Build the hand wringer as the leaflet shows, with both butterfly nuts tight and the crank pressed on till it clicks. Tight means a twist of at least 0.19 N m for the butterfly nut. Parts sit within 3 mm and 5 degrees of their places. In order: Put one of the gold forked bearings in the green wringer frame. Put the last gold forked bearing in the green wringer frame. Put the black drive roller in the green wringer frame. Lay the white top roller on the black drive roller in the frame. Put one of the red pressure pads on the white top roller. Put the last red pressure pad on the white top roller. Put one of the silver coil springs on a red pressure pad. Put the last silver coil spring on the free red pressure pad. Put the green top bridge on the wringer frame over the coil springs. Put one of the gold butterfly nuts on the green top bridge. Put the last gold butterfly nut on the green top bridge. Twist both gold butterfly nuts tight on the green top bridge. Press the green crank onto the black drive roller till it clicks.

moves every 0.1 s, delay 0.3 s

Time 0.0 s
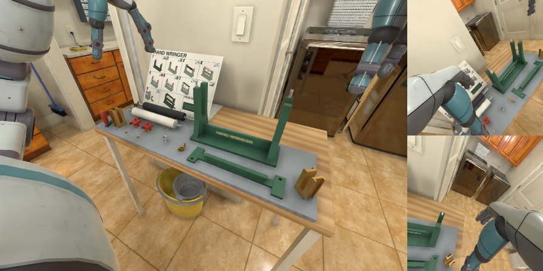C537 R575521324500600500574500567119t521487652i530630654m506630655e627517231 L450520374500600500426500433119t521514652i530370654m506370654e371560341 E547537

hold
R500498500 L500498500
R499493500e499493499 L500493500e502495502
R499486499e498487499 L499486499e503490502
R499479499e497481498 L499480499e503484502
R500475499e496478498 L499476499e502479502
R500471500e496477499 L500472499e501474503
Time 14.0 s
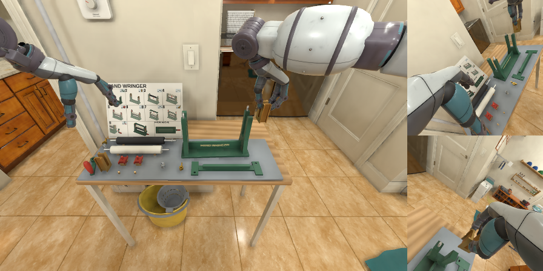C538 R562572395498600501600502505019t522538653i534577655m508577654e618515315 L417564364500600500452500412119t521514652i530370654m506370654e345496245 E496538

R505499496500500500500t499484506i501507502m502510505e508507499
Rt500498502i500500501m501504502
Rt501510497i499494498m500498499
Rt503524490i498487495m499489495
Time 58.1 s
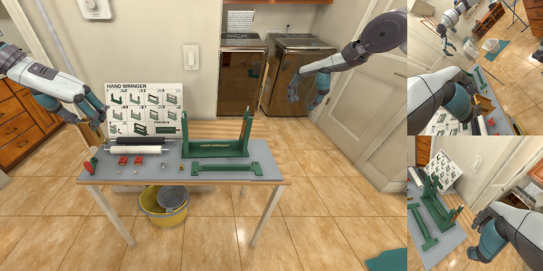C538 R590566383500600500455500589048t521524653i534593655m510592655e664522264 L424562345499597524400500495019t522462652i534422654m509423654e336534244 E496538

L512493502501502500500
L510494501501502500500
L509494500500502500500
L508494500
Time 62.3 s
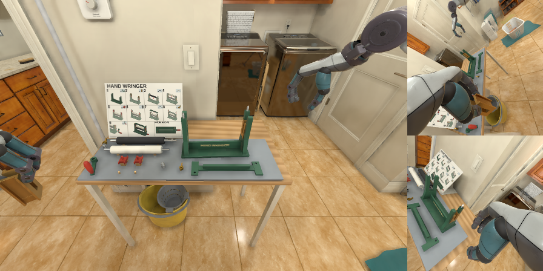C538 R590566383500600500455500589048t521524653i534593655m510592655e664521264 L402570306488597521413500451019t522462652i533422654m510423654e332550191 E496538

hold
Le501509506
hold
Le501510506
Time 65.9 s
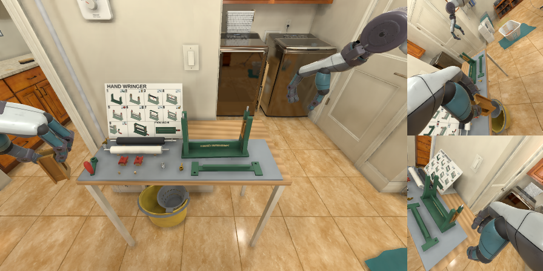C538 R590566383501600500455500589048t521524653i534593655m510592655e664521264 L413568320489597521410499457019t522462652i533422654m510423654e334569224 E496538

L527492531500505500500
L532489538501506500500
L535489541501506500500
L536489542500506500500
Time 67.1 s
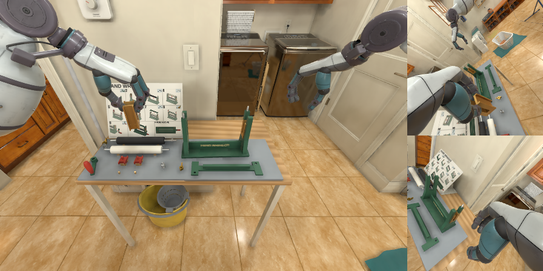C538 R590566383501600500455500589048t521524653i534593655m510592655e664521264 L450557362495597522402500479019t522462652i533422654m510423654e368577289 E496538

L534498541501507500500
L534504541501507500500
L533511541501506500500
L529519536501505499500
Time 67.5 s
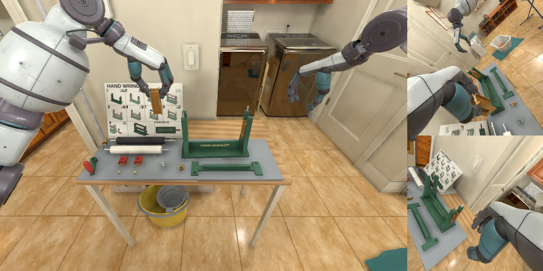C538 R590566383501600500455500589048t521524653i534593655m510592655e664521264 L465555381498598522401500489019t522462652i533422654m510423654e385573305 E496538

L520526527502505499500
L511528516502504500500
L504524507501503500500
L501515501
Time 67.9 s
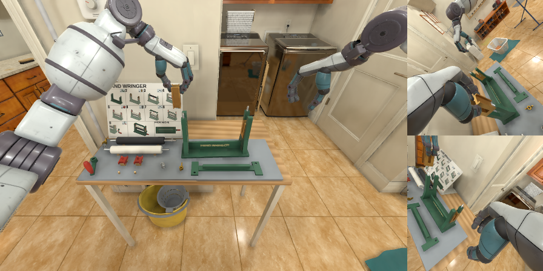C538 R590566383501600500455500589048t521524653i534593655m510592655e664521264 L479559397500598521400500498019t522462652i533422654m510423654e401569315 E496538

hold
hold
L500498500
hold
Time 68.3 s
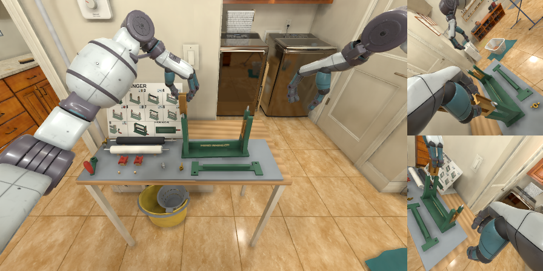C538 R590566383500600500455500589048t521524653i534593655m510592655e664521264 L483570402501597522400500503019t522462652i533422654m510423654e405574315 E496538

hold
hold
L499499499
L499501498501501500500
L499504498
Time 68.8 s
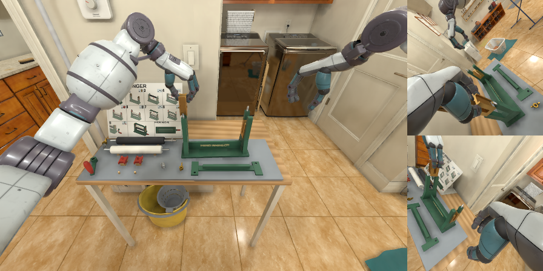C538 R590566383500600500455500589048t521524653i534593655m510592655e664521264 L483570402501597523400500503019t522462652i533422654m510423654e405574315 E496538

L500506499
L500508499
L500511500
L500520501
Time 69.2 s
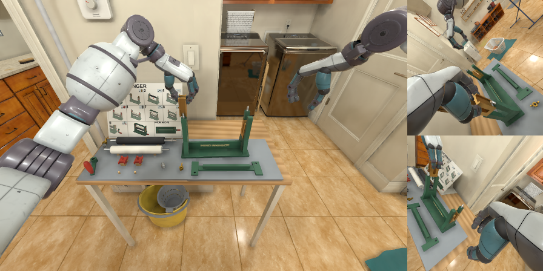C538 R590566383500600500455500589048t521524653i534593655m510592655e664521264 L482572402501597523400500504019t522462652i533422654m510423654e404575315 E496538

L500530501
L499540500
L499546500
L499542500
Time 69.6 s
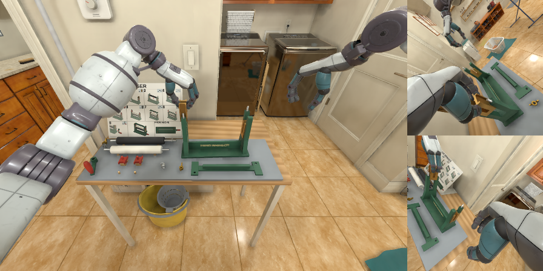C538 R590566383500600500455500589048t521524653i534593655m510592655e664521264 L482579402501597523400500504019t522462652i533422654m510423654e404578314 E496538

L499533500500500500500e496515490
L499521499e496509493
L499514498e498506495
Le499503498
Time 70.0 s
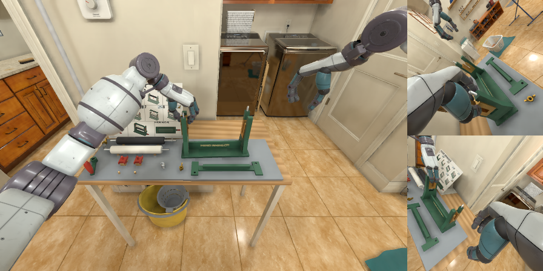C538 R590566383500600500455500589048t521524653i534593655m510592655e664521264 L482597402501597523400501504019t522462652i533422654m510423654e403588309 E496538

hold
L500499499
hold
L500500500t504465486i498519493m498517492
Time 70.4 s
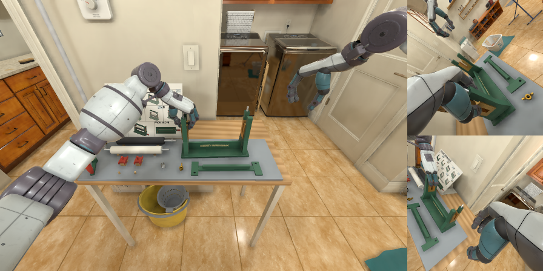C538 R590566383500600500455500589048t521524653i534593655m510592655e664521264 L482603402501597523400501504019t522462652i533422654m510423654e402592307 E496538

Lt502476492i499511496m499509495
L499499499t500498498i500496499m499495499
Lt500514501i500486501m500485501
L500496499t500518501i500485501m500483501
L502488499t500519501i500487500m500486501
L502480499t500508500i500495499m500495500
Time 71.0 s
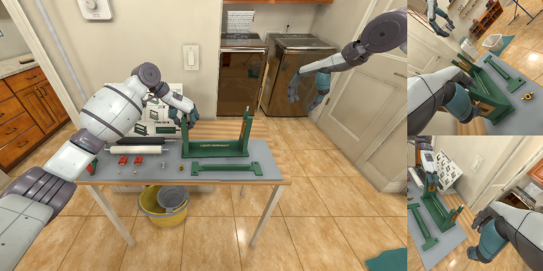C538 R590566383500600500455500589048t521524653i534593655m510592655e664521264 L482603402501597523400500504022t522462652i533419654m509420653e402592307 E496538

L501471500t500501500i500499500
L499466501499498500500i500501500m500502500
L496463502499492501500t500498500
L492464503498486501500i500501500m500501500
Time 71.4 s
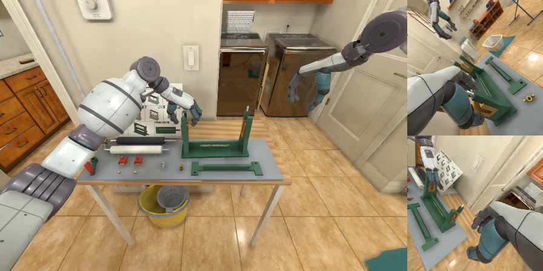C538 R590566383500600500455500589048t521524653i534593655m510592655e664521264 L482597402501597523400500504055t522480653i534405654m509405654e402590308 E496538

L483470506497482501500
L473478508497481501500
L466489510497482501500
L463498510497482501500
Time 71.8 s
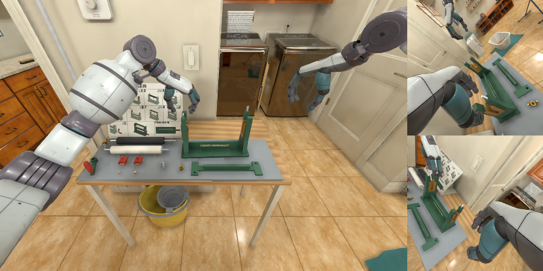C538 R590566383500600500455500589048t521524653i534593655m510592655e664521264 L480582403497598521401499490052t522478653i533406654m509406654e402582311 E496538

L462506511497482501500e481496491
L463509511497482501500
L464512511497482501500
L465515510498482501500
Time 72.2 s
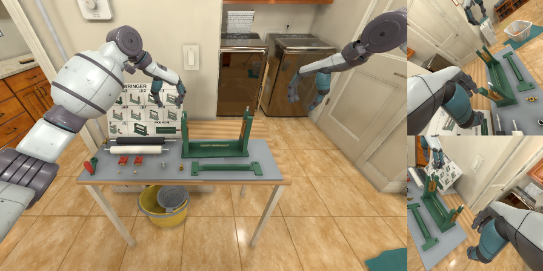C538 R590566383500600500455500589048t521524653i534593655m510592655e664521264 L465578407491599514407497463051t522478653i533406654m509406654e396578310 E496538

L465517510498482501500
L466517510497482500500
L467517510497482500500
L468519510497482500500
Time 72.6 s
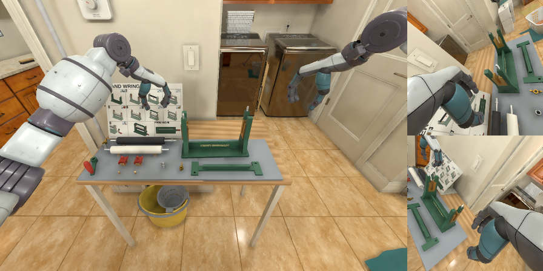C538 R590566383500600500455500589048t521524653i534593655m510592655e664521264 L450584411487599507420494440051t522478653i533406654m509406654e389578306 E496538

L467520509498482500500
L466522508498482499500
L469524508498482499500
L472527508497482499500
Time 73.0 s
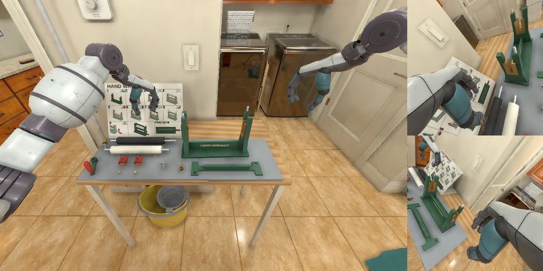C538 R590566383500600500455500589048t521524653i534593655m510592655e664521264 L436591415487599498439490421051t522478653i534406654m509406654e386580303 E496538

L474530507497482499500
L476532507498482499500
L480535506498483499500
L485537504498483499500e499512493
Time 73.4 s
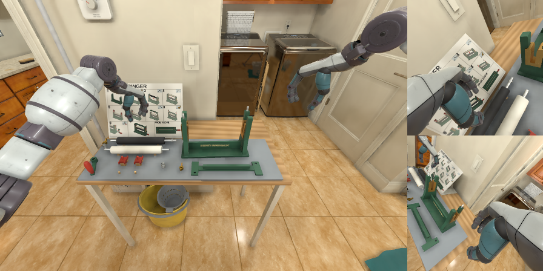C538 R590566383500600500455500589048t521524653i534593655m510592655e664521265 L423602418491599490462488408051t522478653i533406654m509406654e383583300 E496538

L493535501499484499500
L500529499499486499500
L503521498499490499500
L503514498500494500500
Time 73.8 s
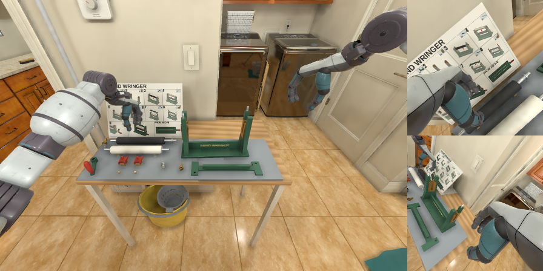C538 R590566383500600500455500589048t521524653i534593655m510592655e664521264 L415617420496599485486485402051t522478653i533406654m509406654e383587298 E496538

L502508499500497500500
hold
hold
hold
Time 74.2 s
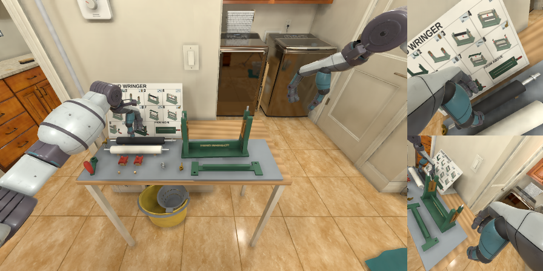C538 R590566383500600500455500589048t521524653i534593655m510592655e664521264 L416625419500599484499484401051t522478653i533406654m509406654e384592296 E496538

L507506499
L512514498
L514523497
L512526496501500500500
L508523496
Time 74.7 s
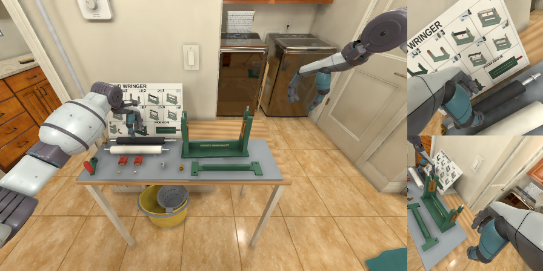C538 R590566383500600500455500589048t521524653i534593655m510592655e664521264 L417626419500599484500484401051t522478653i533406654m509406654e384593296 E496538

L503516497
L500508499
hold
hold
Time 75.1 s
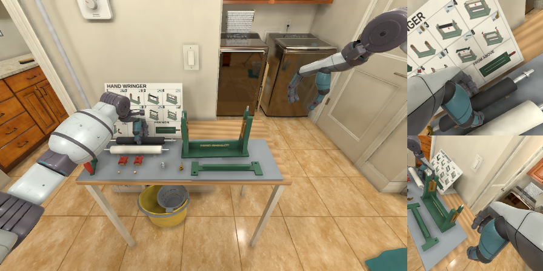C538 R590566383500600500455500589048t521524653i534593655m510592655e664521264 L422636418500599484500484401051t522478653i533406654m509406654e386598293 E496538

Lt500499500i500501500m500501500
Lt500495500i500505500m500505500
Lt500492500i500508500m500508500
Lt500489500i500510500m500510500
Lt500490500i500506500m500505500
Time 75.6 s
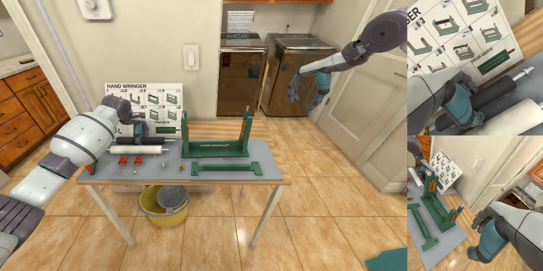C538 R590566383500600500455500589048t521524653i534593655m510592655e664521264 L422638418500599485500485401051t522478653i533407654m509407654e386599293 E496538

Lt500502500i500499500m501500500
Lt501487497i499506499m500506498
Lt502472491i498514496m499514494
Lt504460486i498520494m498520492
Lt504462486i498519494
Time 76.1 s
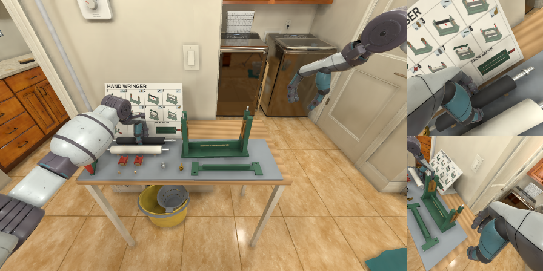C538 R590566383500600500455500589048t521524653i534593655m510592655e664521264 L422638418500599485500485401038t522472653i534413655m509414655e386599293 E496538

Lt504461486i498521494m499520493
hold
hold
L500488500i498520494
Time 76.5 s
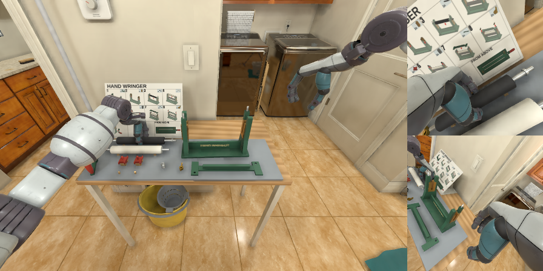C538 R590566383500600500455500589048t521524653i534593655m510592655e664521264 L422638418500599484499484401033t521469653i533416654m509416654e386599293 E496538

L500475500
L501457500501500500500e494482506
L504445500501500500500t504462486i498519494m499519492
L506440500502500500500t504463487m499518493
L509441499
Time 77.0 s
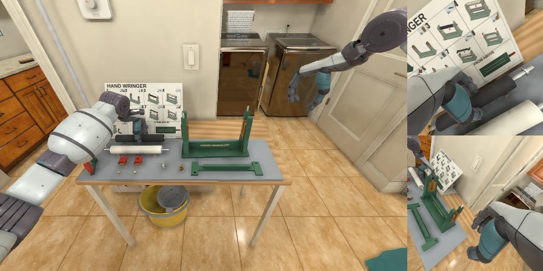C538 R590566383500600500455500589048t521524653i534593655m510592655e664521264 L422632417500599485500485401033t521469653i534416654m509416654e386598293 E496538

L512442498501499500500
L517442497502499500500
L523445496t504464488i498518495e506478515
L528447496501500500500e509477517
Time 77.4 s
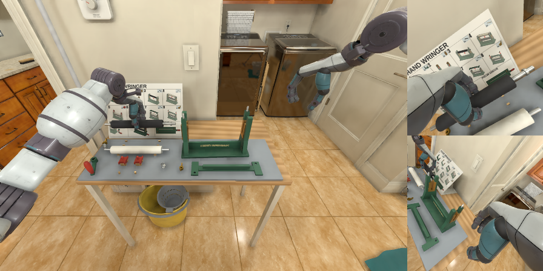C538 R590566383500600500455500589048t521524653i534593655m510592655e664521264 L424608417500599487500487401033t521469653i534416654m509416654e384590297 E496538

L535452496501500500500t504465488e515480518
L541457495502500500500e518483518
L546464495e521485518
L549470494501500501500e524487518
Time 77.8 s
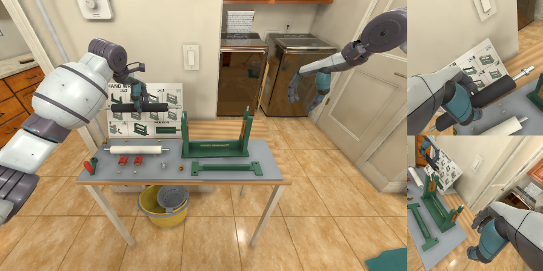C538 R590566383501600500455500589048t521524653i534593655m510592655e664521264 L435586416500599490501490401033t522469653i534416654m509416654e387581303 E496538

L553476493501500501500e527491517
L556482492502500500500e528494516
L556488492e529497514
L556491492502499500500e530497514
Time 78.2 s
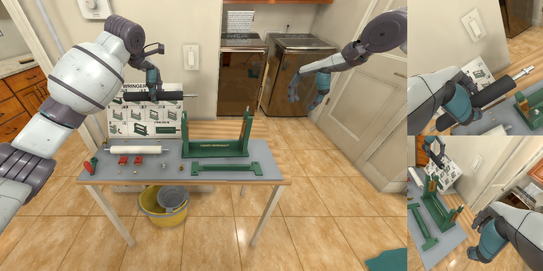C538 R590566383501600500455500589048t521524653i534593655m510592655e664521264 L454572414500600492501492400033t522469653i534416654m509416654e395575311 E496538

L557495491e532498513
L558498490501500500500e533501511
L558499490502500500500e534500510
L557504491502500500500e527495509
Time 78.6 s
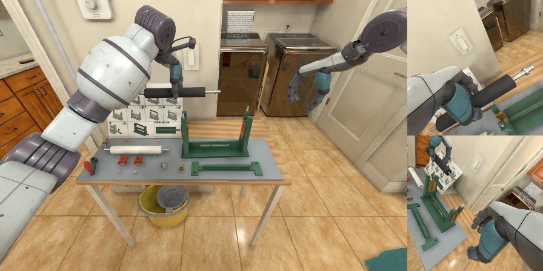C538 R590566383501600500455500589048t521524653i534593655m510592655e664521264 L478568410500600495502495400033t522469653i534416654m509416654e408573317 E496538

L553512491502500500500e519490508
L548519492502500500500e510486506
L538527494e502486504
L525530496501500500500e500494501
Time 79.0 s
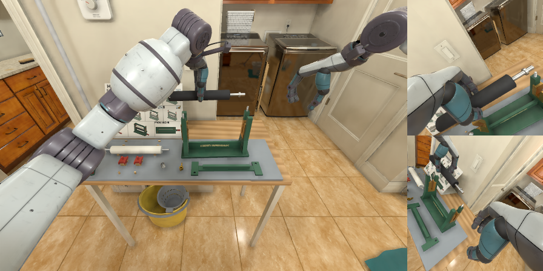C538 R590566383500600500455500589048t521524653i534593655m510592655e664521264 L502570407500600497502497400033t522469653i534416654m509416654e421573321 E496538

L512527498e499506498
L505518498501500499500e499509498
L501509499e498506498
Le499502499
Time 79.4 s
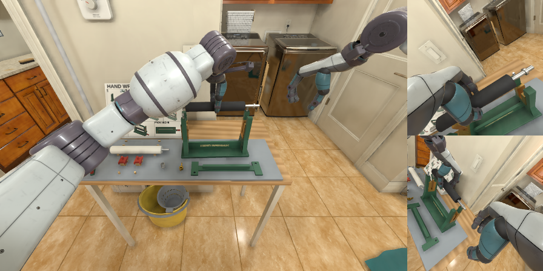C538 R590566383500600500455500589048t521524653i534593655m510592655e664522264 L517583404499600499502499400033t522469653i534416654m509416654e424568323 E496538

hold
hold
hold
hold
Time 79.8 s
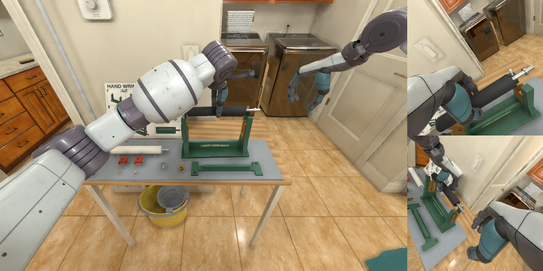C538 R590566383500600500455500589048t521524653i534593655m510592655e664521264 L518586404500600500502500400033t522469653i534416654m509416654e424571323 E496538

hold
hold
L500497499
hold
L500497499
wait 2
L500501498
L500505498500500501500
L500510498
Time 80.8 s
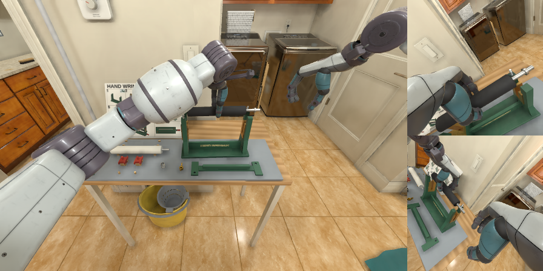C538 R590566383500600500455500589048t521524653i534593655m510592655e664521264 L518586404500600500502500400033t522469653i534416654m509416654e424571323 E496538

L500511499
L500513498
L500512498
L500512499
